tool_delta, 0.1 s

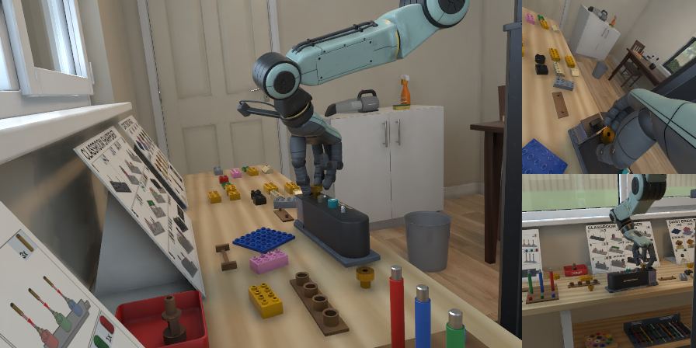R 95 215 845, 0 100 0, 66 0 75, 38, tips 20 27 148, 31 84 150, 8 85 149, -13 48 79. Base. Camera 325, -2 21 98, 100 9 0

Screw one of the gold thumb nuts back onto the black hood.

R500501497500500500501t500499500i500500500m500500500r500501500 B500500500
